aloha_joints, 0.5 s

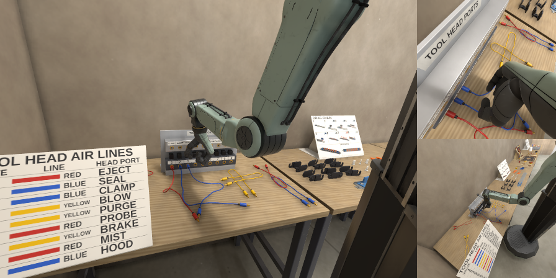R joints 34 12 86 -9 -93 107, 503 -296 108, 46 22 -86, -64 -59 -50, 9, tips 22 36 128, 23 77 130, 8 52 89, -13 48 79. Torso joints 830. Base. Camera 103 386 491, 41 -85 -32, -89 -45 6
[0.595, 0.207, 1.501, -0.156, -1.621, 1.869, 0.08, 0.022, 0.036, 0.128, 0.023, 0.077, 0.130, 0.008, 0.052, 0.089, -0.013, 0.048, 0.079, 0.830, 0.000, 0.000, 0.000]

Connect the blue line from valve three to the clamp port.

[0.570, 0.134, 1.668, -0.155, -1.694, 1.872, 0.08, 0.022, 0.036, 0.128, 0.023, 0.077, 0.131, 0.007, 0.053, 0.089, -0.013, 0.048, 0.079, 0.830, 0.000, 0.000, 0.000]
